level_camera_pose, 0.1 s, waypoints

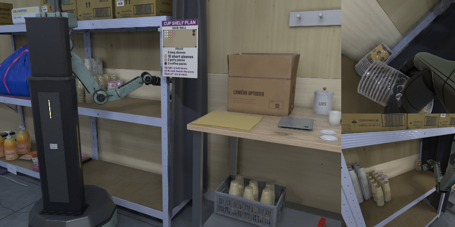R 29 372 2221, 53 84 12, 72 -52 46, 78, tips 20 8 149, 27 107 150, 5 105 149, -16 102 146. Base. Camera 1326, 0 23 97, 100 1 0
R507593805553584512572448546078t500500500i500500500m500500500r500500500 B500500500

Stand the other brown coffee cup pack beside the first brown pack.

R508593807554583511570448550063t502542493i500474498m500489499r501493500 B501500501
